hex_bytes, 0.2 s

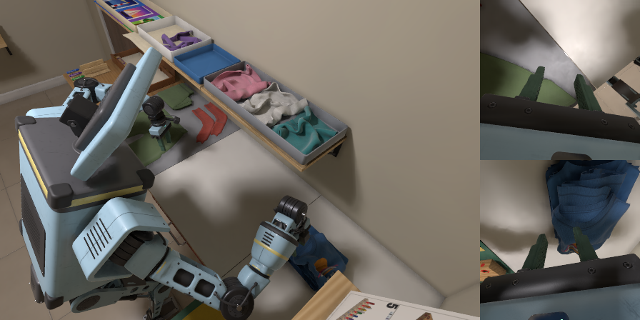R 236 929 407, 24 96 -17, 66 -3 75, 44. L -321 949 918, 11 98 -13, -27 -10 -96, 50. Base. Camera 1831, 3 75 66, 100 -3 0

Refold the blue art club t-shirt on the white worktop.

93F8258247608D97BF9A28008008008008008008B0800800800
